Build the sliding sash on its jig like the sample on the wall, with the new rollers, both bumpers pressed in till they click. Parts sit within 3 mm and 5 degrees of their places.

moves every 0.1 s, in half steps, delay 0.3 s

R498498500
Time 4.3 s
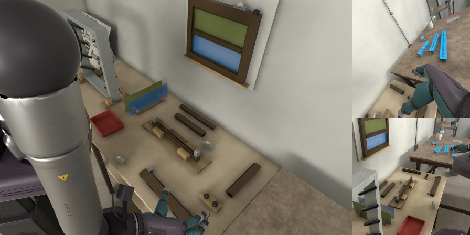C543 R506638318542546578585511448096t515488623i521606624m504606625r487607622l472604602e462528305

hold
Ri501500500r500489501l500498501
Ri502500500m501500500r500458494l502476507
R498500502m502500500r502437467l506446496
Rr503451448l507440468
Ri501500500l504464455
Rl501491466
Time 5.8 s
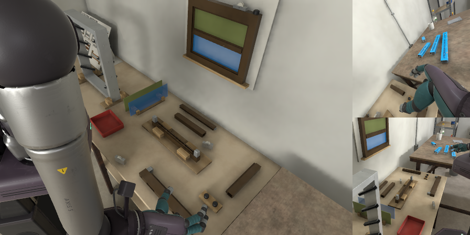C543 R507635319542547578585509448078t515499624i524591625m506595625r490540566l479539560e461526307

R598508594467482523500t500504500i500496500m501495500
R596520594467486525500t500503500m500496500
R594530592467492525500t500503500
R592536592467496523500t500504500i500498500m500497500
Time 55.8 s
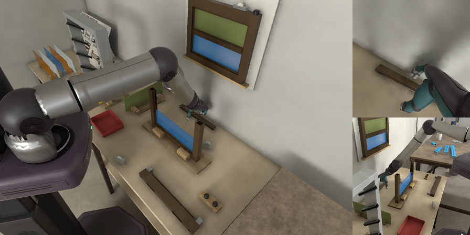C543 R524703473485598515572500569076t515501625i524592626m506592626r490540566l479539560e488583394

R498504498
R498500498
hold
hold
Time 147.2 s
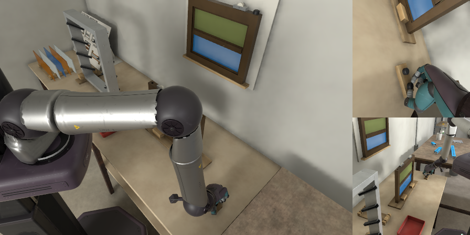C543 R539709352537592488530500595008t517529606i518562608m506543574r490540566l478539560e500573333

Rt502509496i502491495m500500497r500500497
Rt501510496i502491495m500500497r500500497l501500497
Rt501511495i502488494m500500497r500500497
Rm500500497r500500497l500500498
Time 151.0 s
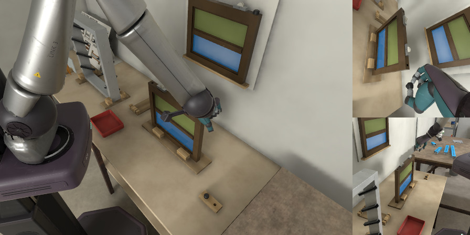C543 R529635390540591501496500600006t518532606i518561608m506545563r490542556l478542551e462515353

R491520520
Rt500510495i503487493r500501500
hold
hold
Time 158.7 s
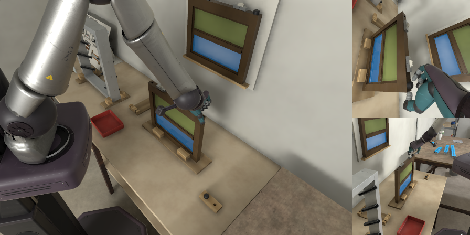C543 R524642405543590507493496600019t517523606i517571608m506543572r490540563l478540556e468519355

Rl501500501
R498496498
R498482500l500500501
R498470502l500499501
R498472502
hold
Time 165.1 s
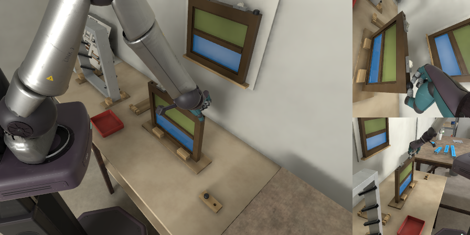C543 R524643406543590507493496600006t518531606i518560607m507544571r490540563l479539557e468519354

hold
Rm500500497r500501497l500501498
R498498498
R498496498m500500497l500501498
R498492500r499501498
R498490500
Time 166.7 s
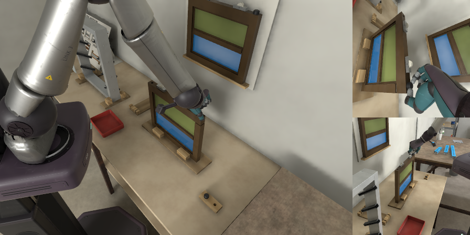C543 R524642406543590507493496600006t518532607i518560608m507545563r490542556l478542551e467519354

Rt500495500i500505500
Rt499490500i499510499m500499505r500500503l500498504
Rt499494499i499507499m500499506r500499503l500499503
Rt499498499m500500506r500499507l501498505
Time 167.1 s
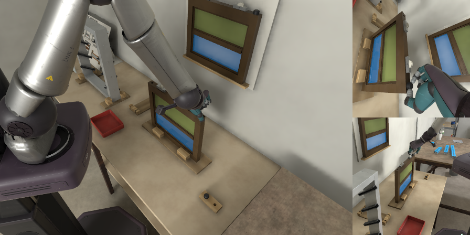C543 R524642406543590507493496600009t518529607i518563608m507545563r490542556l478542551e468519354

Rm499500506l500500503
Rt500501500m499499505l500500503
Rr500500502l500500502
Rr500500502l501499503
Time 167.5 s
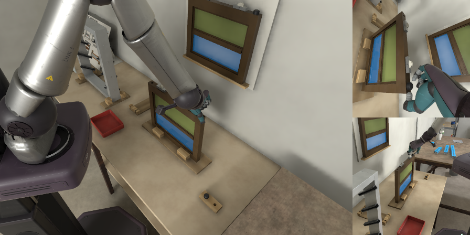C543 R524642406543590507493496600020t517523606i517571607m507544570r491540562l479540556e468519354

Rl500500501
Rl500500501
R498498498l500499501
R498490498
R498480498
R498468498
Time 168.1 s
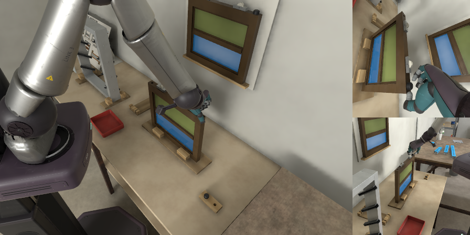C543 R524642406543590507493496600018t517523606i517571607m506543574r490540566l478540559e468519354

R498458496
R500448490500496500500
R503446478500492500500
R508462442498484500500
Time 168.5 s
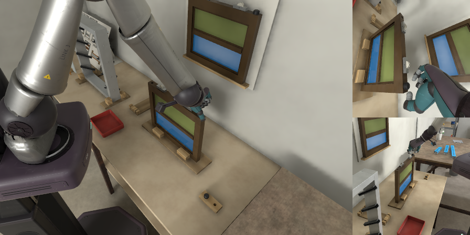C543 R524639406543590507493496600018t517523606i517571607m506543574r491540566l478539560e466518354

R514488406498476502500
R519524385498470502500
R519556383498468502500
R516580393498468502500
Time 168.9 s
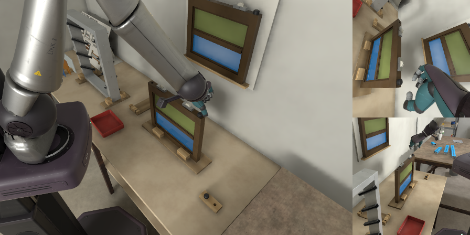C543 R525631401543590509487496599018t517523606i517571607m506543574r491540566l478539560e460514353

R514594402496468502500
R511604414496466502500
R511612424496466502500e584592461
R509618436498468500500e581600465
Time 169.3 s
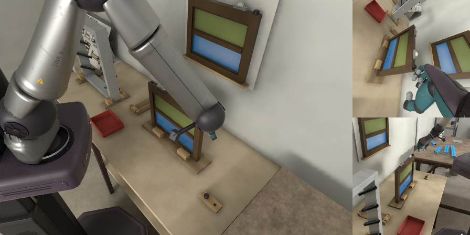C543 R528641381539591516468497595018t517523606i517571607m506543574r491540566l478539560e469519347

R508622444498468500500e575606471
R506624454496468500500e571612481
R505628462496470502500
R503626474496474500500
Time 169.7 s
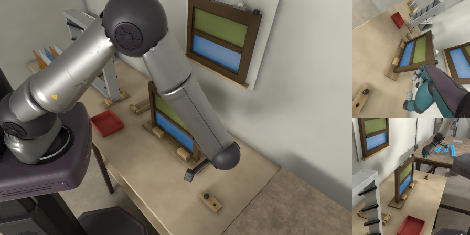C543 R530661369535591522449499586018t517523606i517571607m506543574r491540566l478539560e483535340

R503620482498480500500
R500596490
R498566494
R498534498
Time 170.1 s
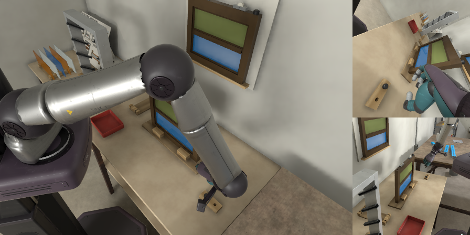C543 R531683362530592526435500576018t517523606i517571607m506543574r491540566l478539560e495555338

hold
hold
hold
hold
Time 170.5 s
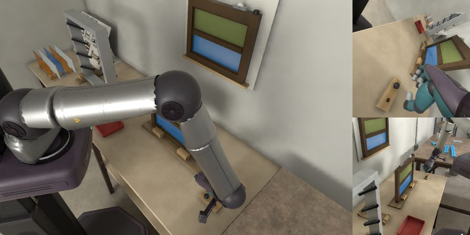C543 R531695362529592527432500573018t517523606i517571607m506543574r491540566l478539560e499567337

hold
hold
R498498502
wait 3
R498520500
R498542498
R498560498e510558492
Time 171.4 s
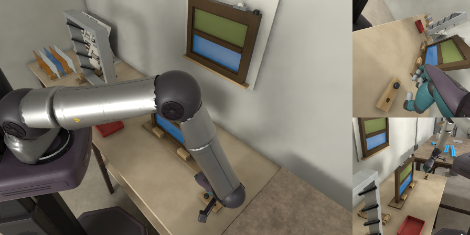C543 R532695362529592527432500574018t517523606i517571607m506543574r491540566l478539560e499568338

R498560498e508556494
R498548500e506548494
R498536500e504536496
R498522500e502522498
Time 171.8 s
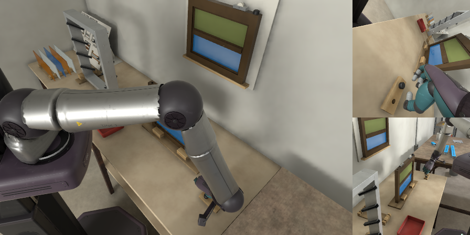C543 R532702362529592527432500574018t517523606i517571607m506543574r491540566l478539560e500573337

R498512498e502516498
Re500506498
hold
hold
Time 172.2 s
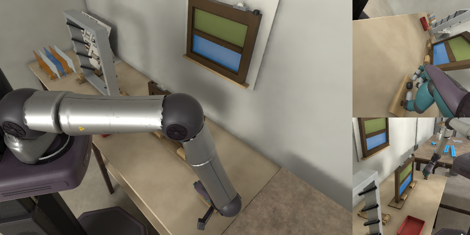C543 R531709362529592527432500574018t517523606i517571607m506543574r491540566l478539560e501580336

Rt501505500i501495500
hold
Ri500495500
Ri500495500
Rt500501500i500495500
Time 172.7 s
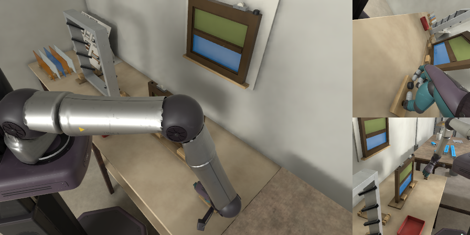C543 R531709362529592527432500574017t517524606i517570607m506543574r491540566l478539560e501581336

Rt500502500i501495500
Rt500503500i501495500
Rt500504500i500501500
Rt500501499i500498499
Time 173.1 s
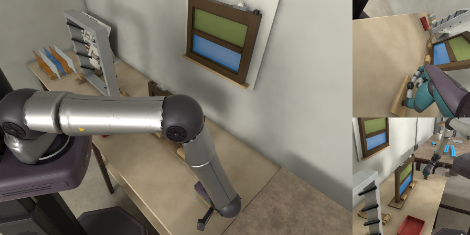C543 R531709362529592527432500574009t518529606i518563608m506543573r491540566l478539560e501580336

Rt501504498i501494497m500501498r500500498l501501498
Rt501508496i502489495m501500497r500500497
Rt501509496i502489495m501500497l501500497
Rt501510496i502488495m500500497r499500497l501500497
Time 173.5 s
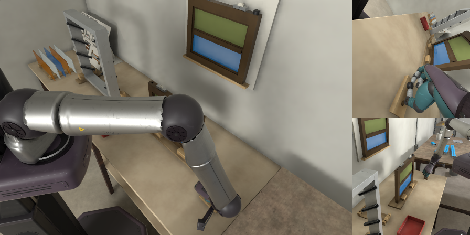C543 R531709362529592527432500574007t517531606i518563608m506543574r491540566l478539560e501580336

Rm500500497
Ri502488494m500500497r500500497l500500498
Rm500500497r500501497l500500498
hold
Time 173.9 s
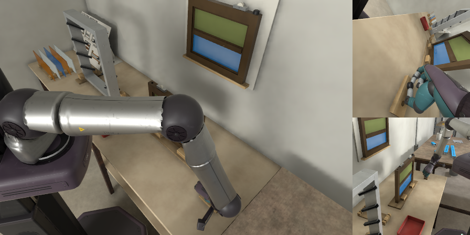C543 R531709362529592527432500574005t518531606i519561608m507543570r491540563l479539557e501580336

Rm500500497r500501497l500501498
hold
R498496500
R498492500m500501499r499501499l500501498
R500482500
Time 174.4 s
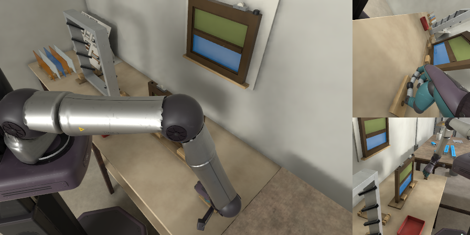C543 R531709362529592527432500574005t518532606i519561608m506544565r490541558l479540553e501580336

R500472500
R498464500
R498462500
R498472500
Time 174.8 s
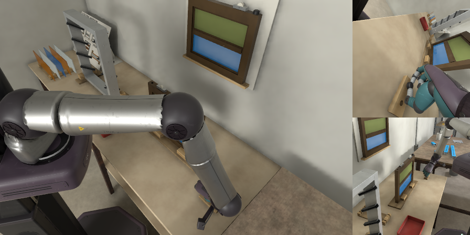C543 R531707362529592527432500574005t518532606i519561609m506544563r490542556l478541551e501579336

hold
hold
hold
R498476500
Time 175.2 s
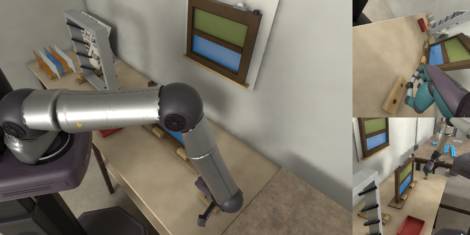C543 R532702362529592527432500574006t518532606i519561609m506544563r489542556l478541551e500574337

R496450502
R496414504500498500500
R494390508e474406511
R491374514500496500500e465394515
R485370521500492500500e459394520
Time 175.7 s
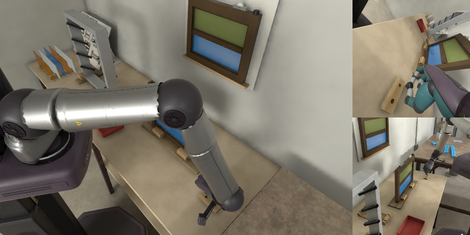C543 R531698362529592527432500574006t518532606i519561609m506544563r489542556l478541551e500570337

R481372527500486502500e457402528
R479374533500482502500e453410532
R474378541500478502500e451416534
R470382549502476502500
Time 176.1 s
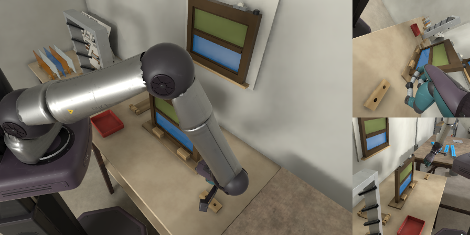C543 R530678364529592527431500572006t518532606i519561609m506544563r489542556l478541551e494552340

R466388559502474502500
R461394565502474500500
R457402572500474500500
R451408578500474500500
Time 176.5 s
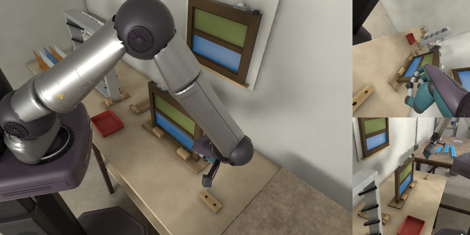C543 R526656371525592530422500563006t518532606i519561609m506544563r489542556l478541551e485536345

R447418586500474502500
R444426592502474502500
R442436598502474502500
R440444600502474502500
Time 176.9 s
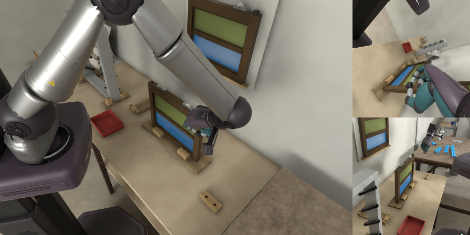C543 R519638384519592534413500550006t518532606i519561609m506544563r489542556l478541551e475525352

R438454604502474502500e467482529
R436462606502474500500e473488529
R436472608502476500500e481494533
R434480609500476500500e486498539
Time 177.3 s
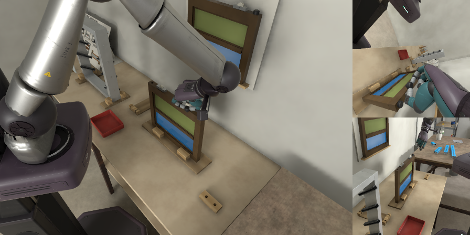C543 R509626401513592537407499536006t518532606i519561609m506544563r489542556l478541551e466519359

R434490609500474500500
R432498609502474500500
R434506609502474502500
R434514609502476502500
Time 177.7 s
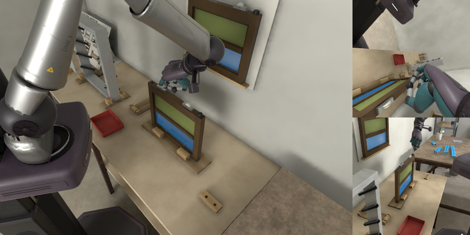C543 R497621420507592539402498521006t518532606i519561609m506544563r489542556l478541551e462517365

R436528606502478500500
R436540602502480500500
R442556592502486500500
R451566578
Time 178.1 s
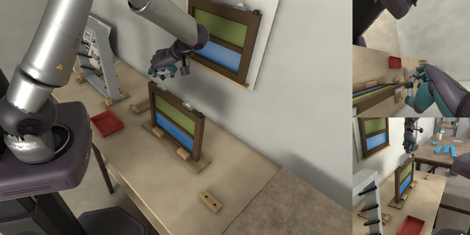C543 R485622440500592540400498505006t518532606i519561609m506544563r489542556l478541551e462520374

R466562551t502510496i501488493m500501499r500501499l500501500
R481550525
R492528508
R496512500
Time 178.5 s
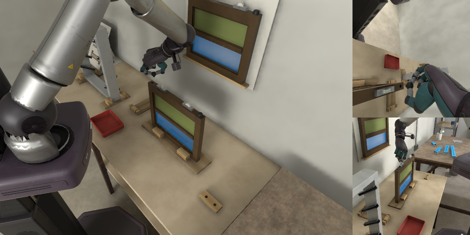C543 R475631457496592540400497496006t518532606i519561609m506544563r489542556l478541551e464528386

hold
hold
hold
hold
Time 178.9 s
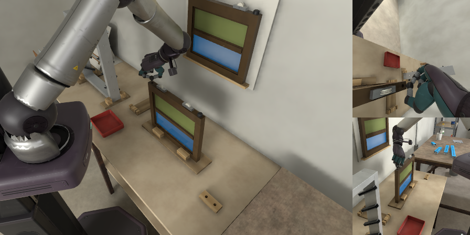C543 R473638461496591540400497496006t518532607i518560608m506545562r490543556l478542551e466531390

hold
R500498496
R500498494
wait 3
R498504498498500500500t501511494i503487492
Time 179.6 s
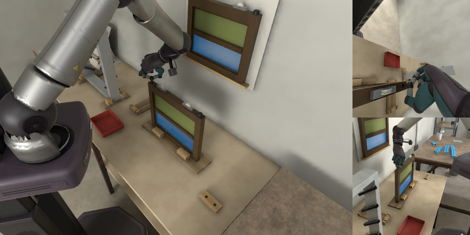C543 R473638461496591540400497496006t518532607i518560608m506545562r490543556l478542551e466531390

R498510496t501513494i503486491
R498514496496500498500e508510504
R498512496498500498500e508510502
R498510498
R500512498
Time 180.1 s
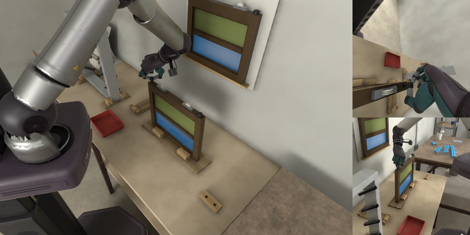C543 R473639460496592540400497496006t518532606i519561608m506545562r490543556l478542551e466532390

R498514498
R498514498
R498514498
R498514496
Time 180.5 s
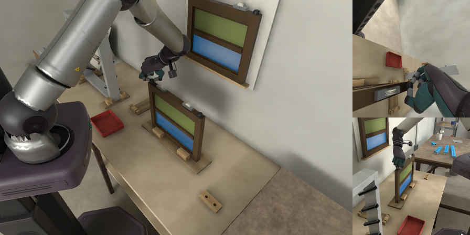C543 R473641460497592539400498496006t518532606i518560608m506545562r490543556l478542551e467533390

hold
hold
R500502498
R500496498
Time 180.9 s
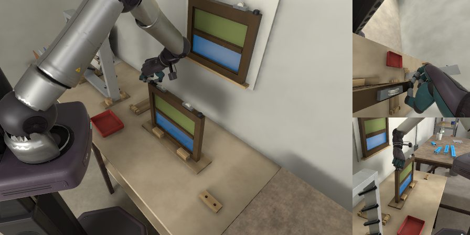C543 R473643460497592539400498496006t518532606i518561608m506545562r490543556l478542551e468534391

R498490498
R498486496
hold
hold
